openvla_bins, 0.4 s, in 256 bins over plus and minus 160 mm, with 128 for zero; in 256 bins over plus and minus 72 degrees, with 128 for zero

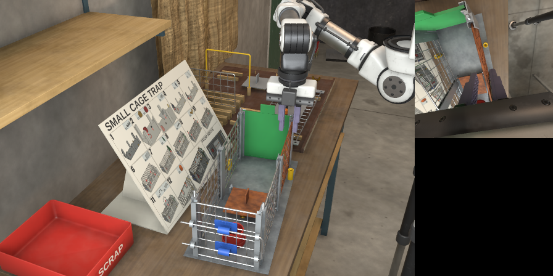R 201 -30 1116, 2 86 51, 95 14 -27, 22. Base. Camera 732, -2 -86 -51

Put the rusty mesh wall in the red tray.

128 150 140 128 128 128 52 128 128 128
